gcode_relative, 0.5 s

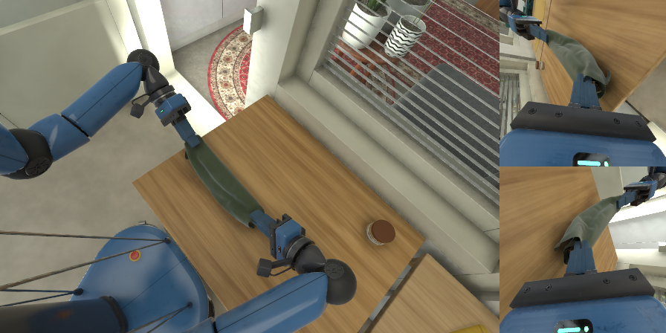R 451 -131 80, 0 84 -54, 24 52 82, 2. L 450 135 80, 0 -84 -54, -24 52 -82, 2. Base. Camera 293 -200 679, 35 27 -90, 76 -65 9

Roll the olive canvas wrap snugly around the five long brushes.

T1 G91 G1 X-27.4 Y0.2 Z-9.4 A0.1 B1.5 C-0.8 S2.5
T2 G91 G1 X-27.6 Y-0.9 Z-7.4 A0.0 B1.6 C1.0 S0.9
